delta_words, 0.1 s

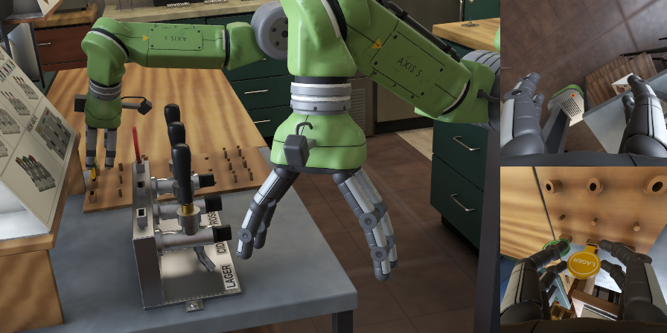R -338 419 1152, -29 91 30, 17 35 -92, 46, tips 19 -31 146, 18 31 147, -18 34 147, -18 -34 147. L 45 333 562, -8 98 -18, -92 0 39, 126, tips 18 74 147, 18 -74 147, -18 -74 147, -18 74 147. Base. Camera 501, -3 38 92, 100 7 0

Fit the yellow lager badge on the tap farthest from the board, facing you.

R up 2 open 1t500500500i500500500m500488498r500512498 L right 0 B500500500
